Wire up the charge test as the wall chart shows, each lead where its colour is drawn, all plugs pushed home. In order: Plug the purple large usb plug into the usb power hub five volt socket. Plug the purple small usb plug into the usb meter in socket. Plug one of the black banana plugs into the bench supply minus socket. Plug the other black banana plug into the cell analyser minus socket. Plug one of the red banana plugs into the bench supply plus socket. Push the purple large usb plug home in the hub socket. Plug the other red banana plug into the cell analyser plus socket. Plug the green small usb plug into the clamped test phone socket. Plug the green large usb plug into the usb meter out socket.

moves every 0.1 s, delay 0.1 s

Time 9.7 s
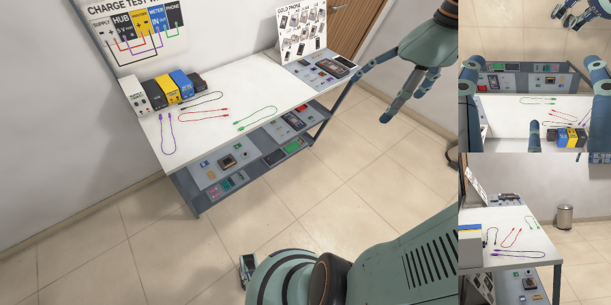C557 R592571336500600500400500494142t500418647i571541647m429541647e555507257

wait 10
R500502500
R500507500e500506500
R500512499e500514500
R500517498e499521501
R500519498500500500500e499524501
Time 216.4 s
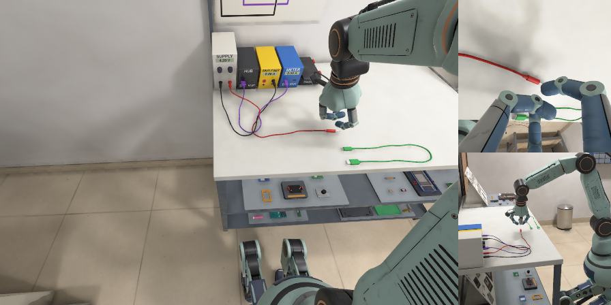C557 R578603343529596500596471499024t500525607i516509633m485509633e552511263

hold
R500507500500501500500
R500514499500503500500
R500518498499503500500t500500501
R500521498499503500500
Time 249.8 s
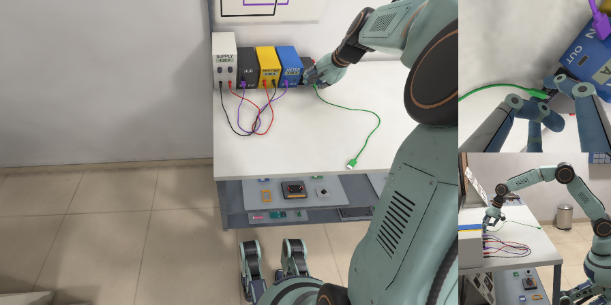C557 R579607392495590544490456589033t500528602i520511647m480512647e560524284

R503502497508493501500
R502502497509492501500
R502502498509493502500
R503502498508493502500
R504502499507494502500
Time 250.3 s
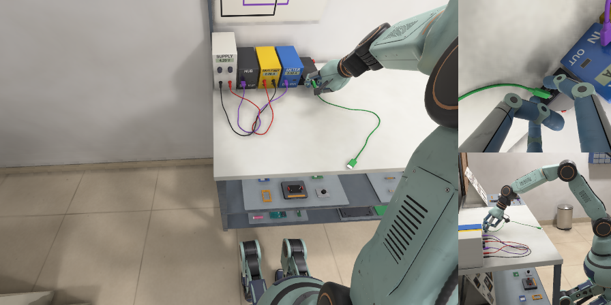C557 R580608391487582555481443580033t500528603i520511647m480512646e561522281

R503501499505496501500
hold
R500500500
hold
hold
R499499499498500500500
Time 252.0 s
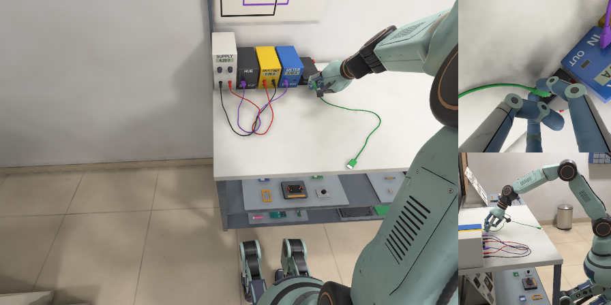C557 R580607390485582556478442579019t500528603i511502644m488503645e562522281

Ri485498493
Rt500500498m514498493
Rt500499497
hold
hold
R499500500498504500500
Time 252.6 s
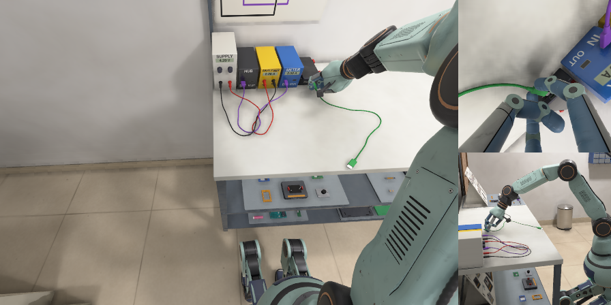C557 R580607390485582556478442579018t500528600i511502644m489502644e562522281

R498498500496507499500
R497497500496509499500
R497497500496510499500
R497497500496510499500
R498497500496510499500
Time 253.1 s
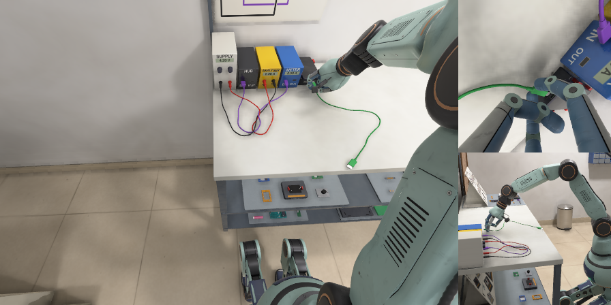C557 R579607390493585552488447584018t500527600i511502644m489502644e560521280

R497498500496509500500
R497499500496507500500
R499499500497505500500
hold
hold
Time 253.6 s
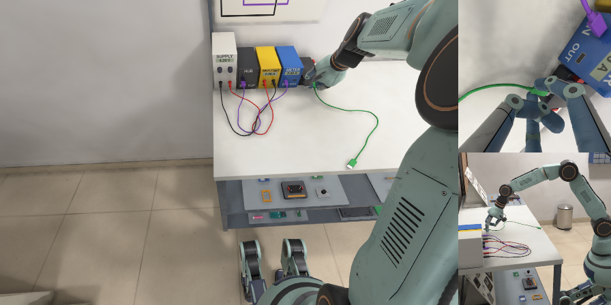C557 R578606390500589546501454589018t500527600i511502644m489502644e558522281

R499500501
R499499502
R499499503
R499499503
R500499503
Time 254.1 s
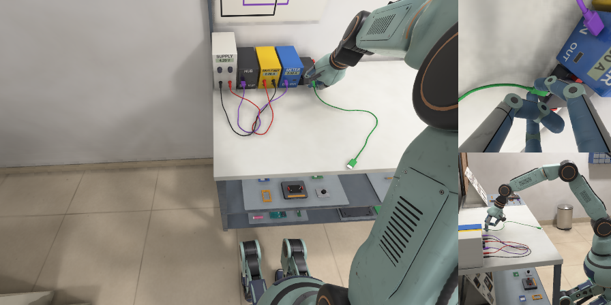C557 R578605391500589546501454589017t500527600i511501644m489502644e558522282

R500498503
hold
hold
hold
R500499501503500499500
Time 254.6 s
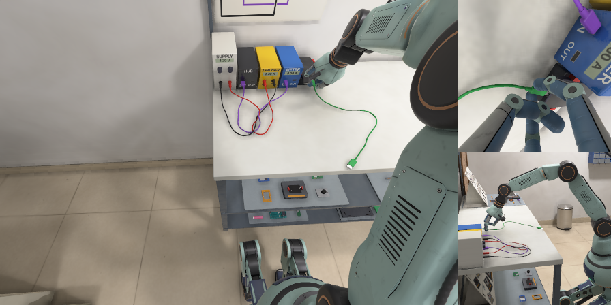C557 R578605392500589546501454589017t500527600i511501644m488501644e558522282

R500498501506500499500
R500498502507500500500
R501499504506500500500
R500499505
R499499506
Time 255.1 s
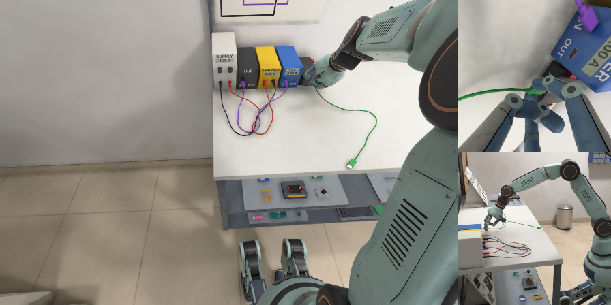C557 R578604393501584554501446584017t500527600i510497643m488499643e558521280

R499499505501500500500
R500500503
hold
hold
hold
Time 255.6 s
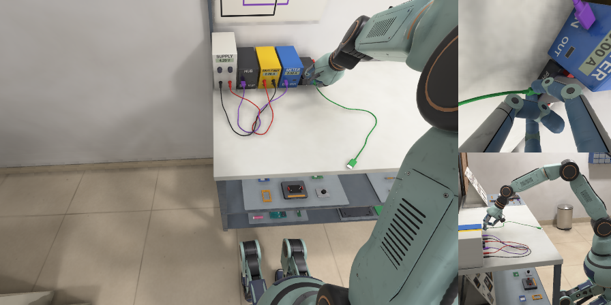C557 R578604394501584555501445584014t500527600i507499642m490500643e558521280

R500500500
R500500499
hold
hold
Rt500501502i506504501m496503499
Rt500500499i507504499m493504499
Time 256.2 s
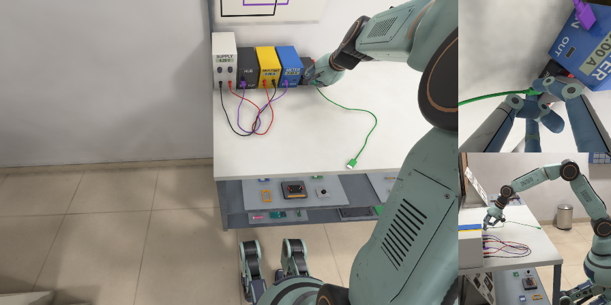C557 R578604393501584555501445584018t500527600i510500643m487502644e558521280

Ri507505499m493504499
Rt500500499i507505499m493504499
Ri505506503m497504502
Ri502504504m501503503
Rt500500501i499503503m504502503
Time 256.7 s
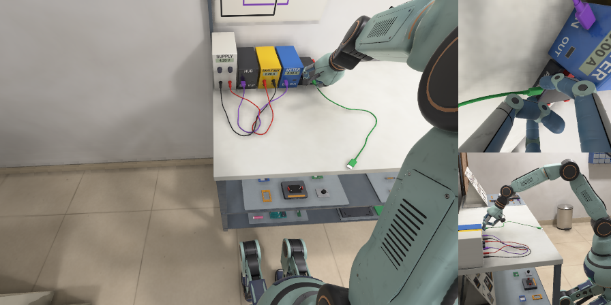C557 R578604394501584555501445584031t500528599i519508645m480508645e558521280

Rt500500502i498501502m503501502
Ri498501501m502501501
Rt500501502i498501501
Ri497502501
Rt500500501i497502501
R500500499i498503501
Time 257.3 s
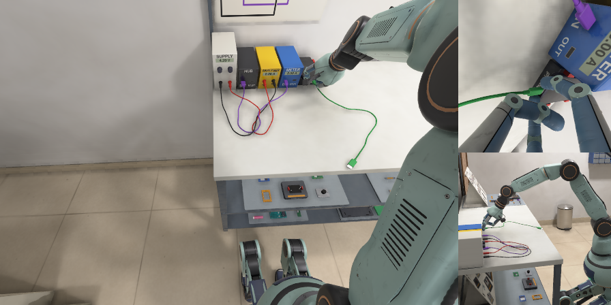C557 R578604393501584555500445584028t500529602i516509647m483510647e558521280

R500500495504498500500i499503500
R501501490507495500500i501503499
R502500486508495501500i502500499
R502499487507496501500i502499500
R502500492504497500500i501498500
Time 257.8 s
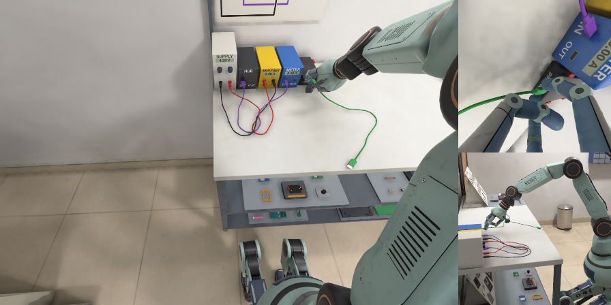C557 R578604389497577564496436577029t500528603i516511646m483510647e558517274

hold
hold
hold
R500500498500501500500
hold
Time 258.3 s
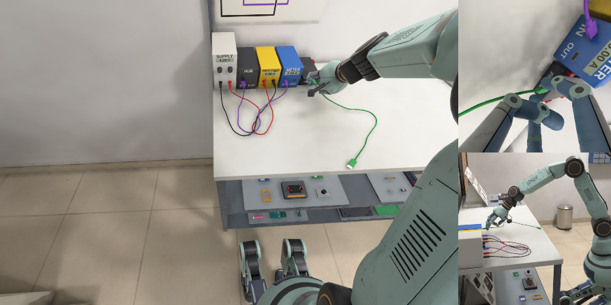C557 R578604388496576564495436576028t500528603i516510646m483510647e558517273

R500500499500501501500
hold
hold
Ri493496501m508496501
Rm507496501
Ri492495500m508496500
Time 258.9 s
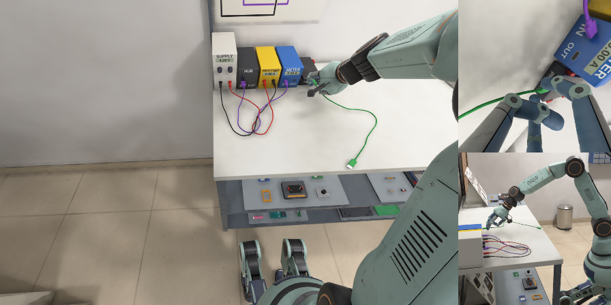C557 R579604387496576564496436576024t500528603i514508647m486508648e558516273

Rm506497499
Ri493496498m508496498
Ri492496497m509495497
Ri490496496m511495495
Rt500500497i488497494m513496493
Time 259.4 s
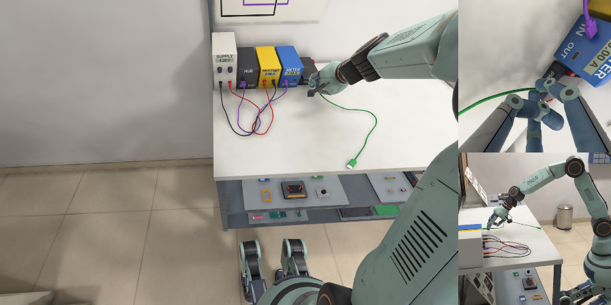C557 R579604387496576564496435576016t500528603i509503648m491503648e558516273

R500500499i486498493m513498493
Ri486500492m512500493
hold
hold
hold
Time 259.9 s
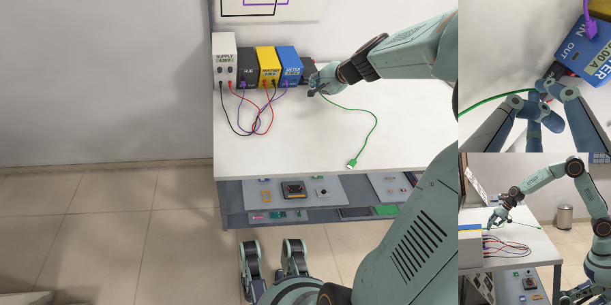C557 R578604387496576564496436576016t500528600i509504647m491504647e558516273

R500500503
R500500505
R500500504
R500500503t500500503i496503501m503503501
Rt500499500i495505501m505505501
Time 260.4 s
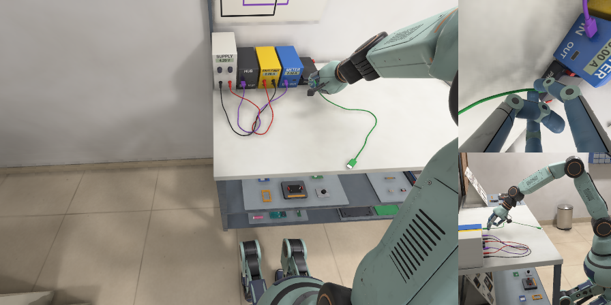C557 R578604388496577564496436576015t500528600i509502646m491502646e558517274

Ri493507501m506508501
Rt500500498i491510499m508510500
R500500505i490510498m509510499
R500500508t500501500i490510496m510510497
R499500510
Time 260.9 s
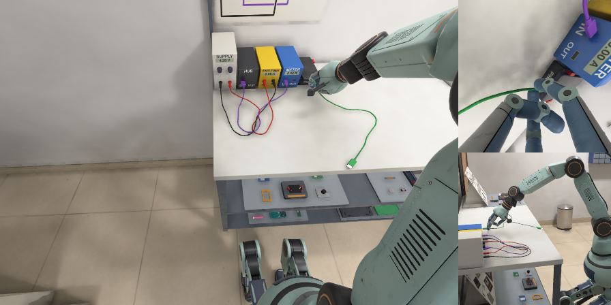C557 R579604388496577564496436577014t500528600i509502648m491502648e558517275

R499500511t500500502i498502499m502502499
R500499510t500500502i495502498m503502498
Rt500500502i493504498m504505499
Ri491510499m505511500
Rt500500498i492511501m505513502
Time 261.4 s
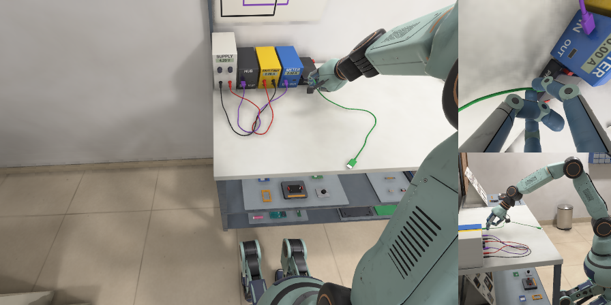C557 R579604390496577564496436577015t500528602i509499645m491499645e558518276

Ri493511502m504513504
R500501503
R501503499
R501504497
hold
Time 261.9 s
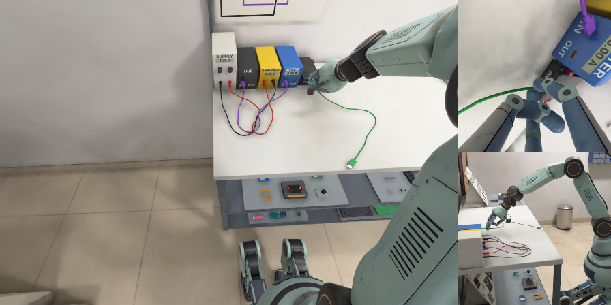C557 R579604389496577564496436577015t500528600i509504649m492504648e558517274

R500501502500501500500
Rt500500502i498498497m501498497
Rt500500503i499498497m498499498
Rt500500502m498499498
Rt500500498i501502499m497502500
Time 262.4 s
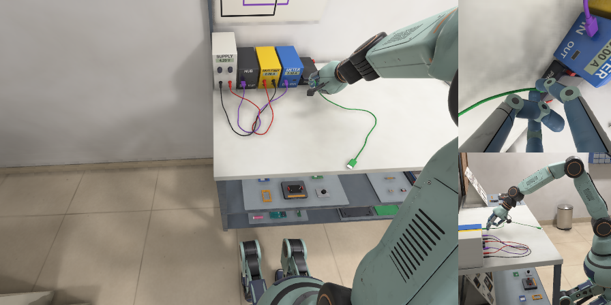C557 R579604388497577564497436576016t500528602i510504648m491504647e558517274

Ri502504501m497504502
Ri503506503m499503502
Ri501506503m501501501
Ri498504502m502499500
Rt500500501i496502501
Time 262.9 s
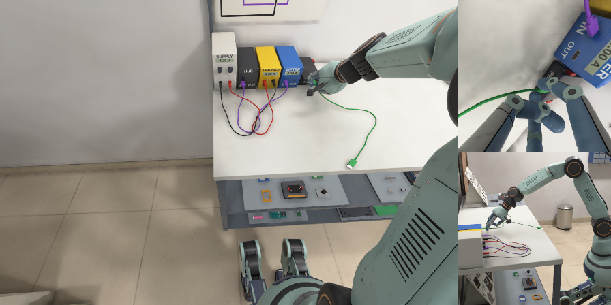C557 R579604389497577564497436576022t500528600i513507649m488507649e558517274

Rt500500502i493499500m503498500
Rt500500502i492497498m504498499
Rt500500502i491495496m505498499
Ri493496495m506499498
Ri495498497m506500498
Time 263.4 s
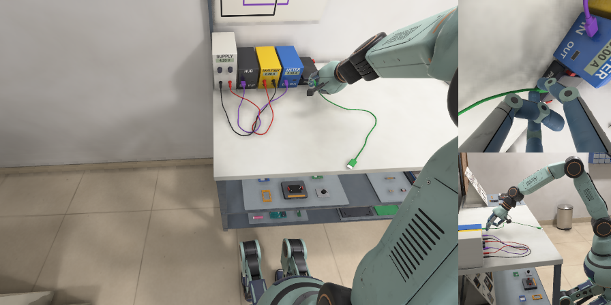C557 R579604389497577564497436576017t500528602i510504649m490505649e558517274

Ri498501497m506502497
hold
R500497500
R500491498
R500484495497499500500
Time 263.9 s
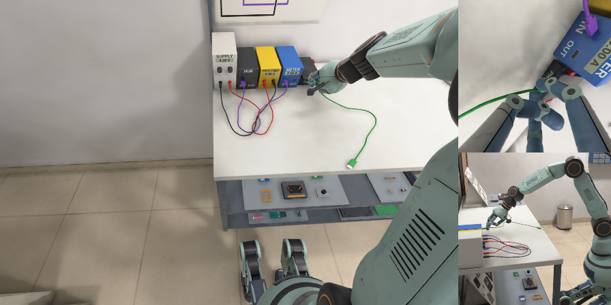C557 R579603388497577564497436577017t500528603i511505647m492505647e558517274

R500478491493499499500t500500499i500501502m497501502
R501477489491500499500i502502502m494500502
R501483491491500500500i503502501m494501501
R500505503502500500500t500500501i502501499m497501499
Rt500500501i502501498m498501498
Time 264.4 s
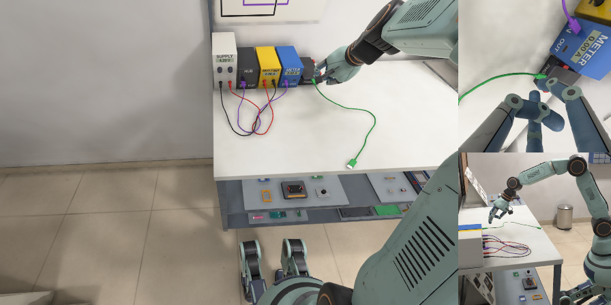C557 R579596385497582558496442582021t500528602i512507648m488507648e557515271

hold
Rt500500498
Rt500499497
R500499500
R500496497498500500500t500500499
R500492495496500500500
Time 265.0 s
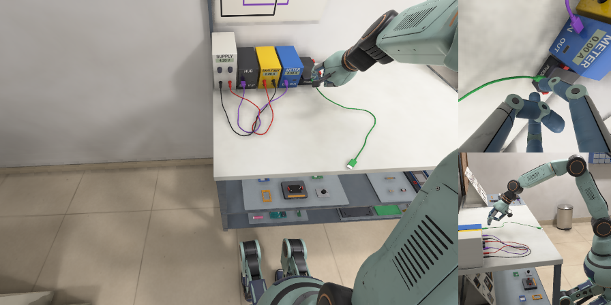C557 R579597385497581559496441581022t500527600i513508647m487508647e557515270

R501491495495500500500t500500501
R501492495495501500500t500500502
R501496497
hold
hold
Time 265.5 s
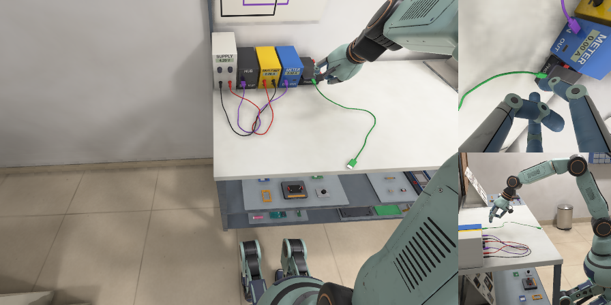C557 R579593383497585553496447584023t500528601i513508647m487508647e557515270

R501500498500497500500t500496507i495497495m504497495
R501499495500495500500t500471526i499499487m501500487
R502498491499491500500t500451529i509505488m491506488
R502497488498488500500t500458520i512507492m489507492
R504497484498485499500t500476508
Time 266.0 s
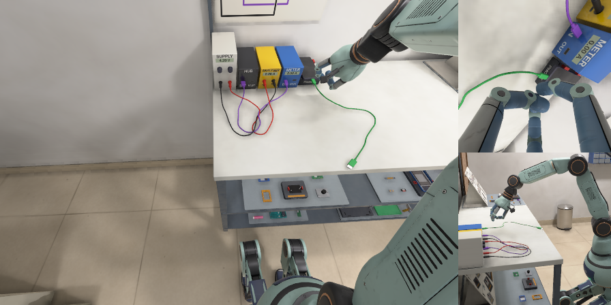C557 R580593380492585552487448584011t500493629i514508634m486509634e557514269

R504498482498483499500t500490503
R504497482498483500500t500495501
R504497482498483500500
R504497481498482499500t500499499
R505497481497482499500
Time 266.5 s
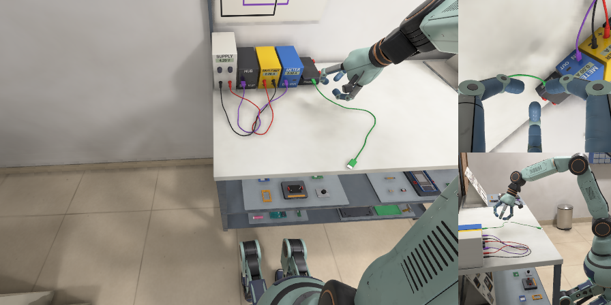C557 R581591370478587544461450578033t500476633i521512633m480512633e559513266

R505496481497482499500
R504497482498482499500
R504498482498482498500
R504500482498482498500
R504501483498482498500
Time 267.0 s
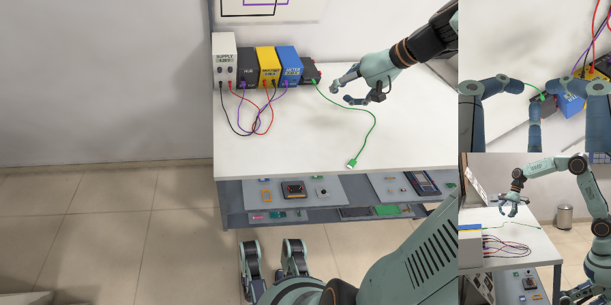C557 R583590359468589532435455561033t500476632i521512633m479512633e561513266

R503502482498482499500
R504502482498482499500
R504502482499482498500
R503502482499483498500
R503503482499483498500
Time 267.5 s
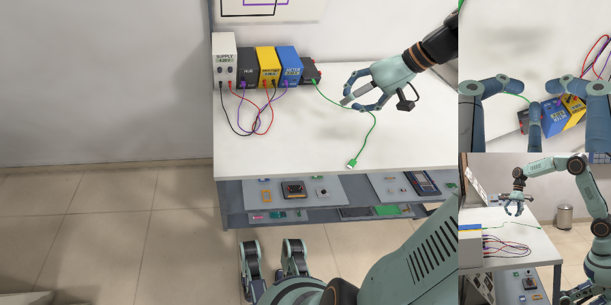C557 R585590349462591518417458537033t500476632i521512633m479512633e562514267

R504504482499482498500
R504505483499482497500
R504506483499482497500
R503507483499482498500
R503508483499483498500
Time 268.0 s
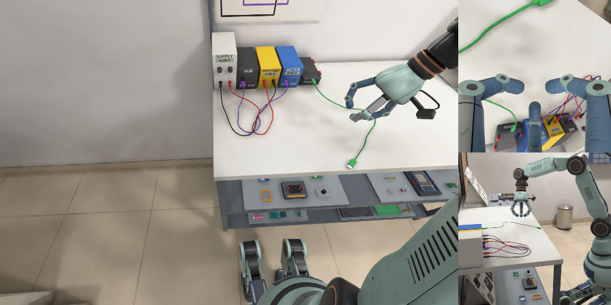C557 R587593339462593503408462507033t500476632i521512633m479512633e563514267

R504508482500483498500
R504507481500482498500
R504507481500482497500
R503508482500482497500
R502508483500482498500
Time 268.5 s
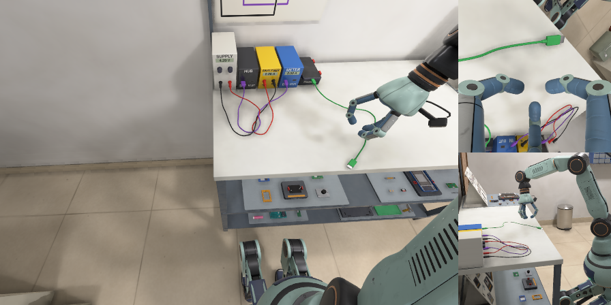C557 R589597328467594492409466476033t500476632i521512633m479512633e562513265

R502508483500482498500
R502507483501483498500
R502507485501485498500
R502507486501486498500
R502505490500490499500
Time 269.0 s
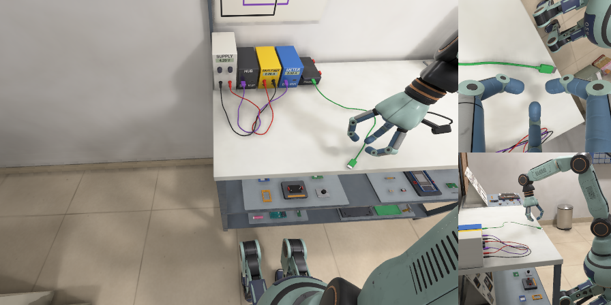C557 R590602319474595484420470448033t500476632i521512633m479512633e559511262

R501503493500494499500
R500501497500497499500
R500500499
hold
hold
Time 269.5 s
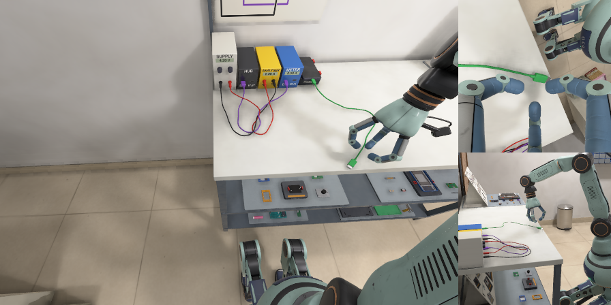C557 R591603316477596482424471441033t500476632i521512633m479512633e559511261

Rt500507502
Rt500508507
Rt500515500
Rt500520490
Rt500521489
Rt500519487
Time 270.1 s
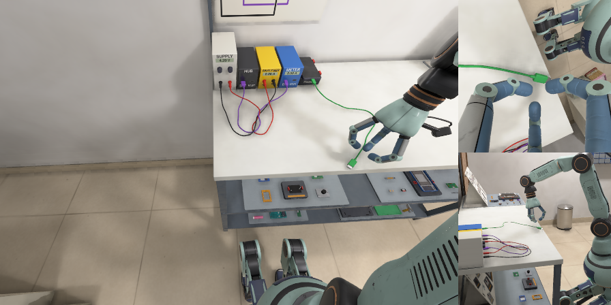C557 R591603316477596482424471441019t500496630i521512633m479512633e559511261

Rt500517485
Rt500516484
Rt500514483
Rt500512485
hold
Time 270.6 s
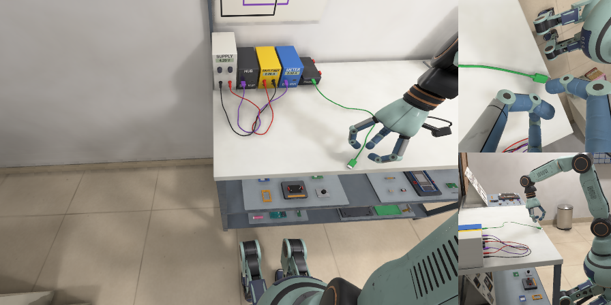C557 R591603316477596482424471442031t500522607i521512633m479512633e559511261

Rt500504496
R499501500t500501498
R498507498500499500500
R498514496500497501500t500501500
R498519496500496501500t500500501
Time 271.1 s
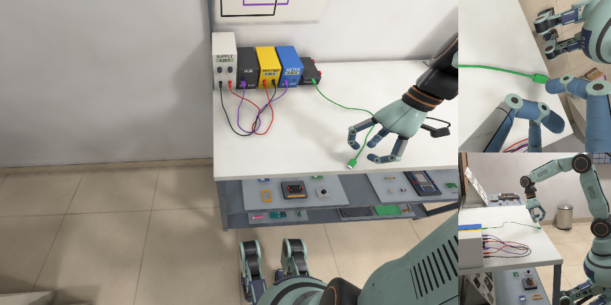C557 R590605316477596482425471441035t500528599i521512633m479512633e559511262

R497521497500497500500t500500502
R498517498t500500502
R499511499
hold
hold
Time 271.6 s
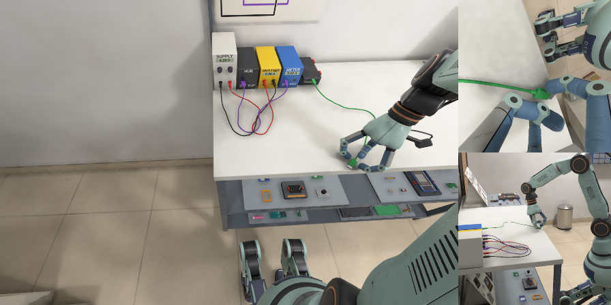C557 R589613315477596481427471438035t500528602i521512633m479512633e560512264

R500500500
hold
Ri496497502m504497502
hold
Ri492495495m508495495
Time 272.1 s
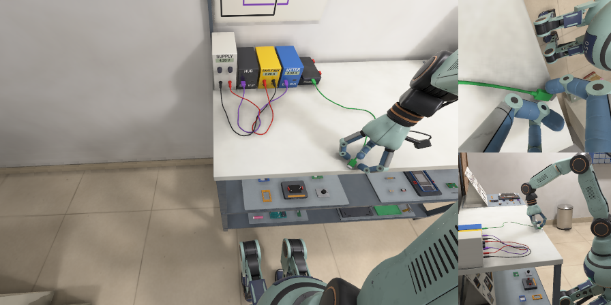C557 R589613315478596481427471438033t500528602i520511634m481511634e560512264

Ri492495495m508495495
hold
hold
Ri495499498
Rt500499498
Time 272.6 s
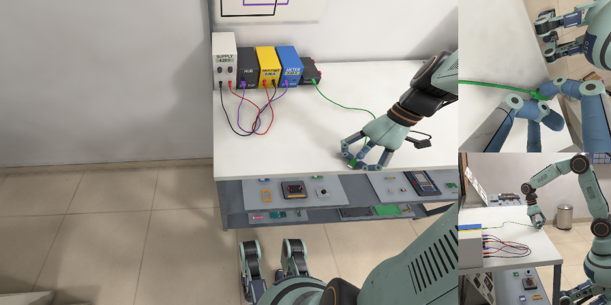C557 R589613315478596481427471438025t500528602i515507631m485507631e560512264

hold
Rt500499498
Rt500500498
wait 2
R500496501
R500491501
R500489500
R500489500
